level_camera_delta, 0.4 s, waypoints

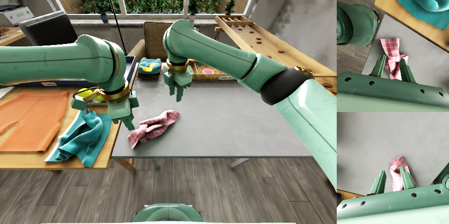R 30 328 348, 0 100 0, 56 0 -83, 37. L -129 320 212, 2 100 -2, -26 2 97, 37. Base. Head 0 52. Camera 1206, 0 78 62, 100 0 0

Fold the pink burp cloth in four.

R489497507500463500500 L499537457502474502498 B500500500 E500500
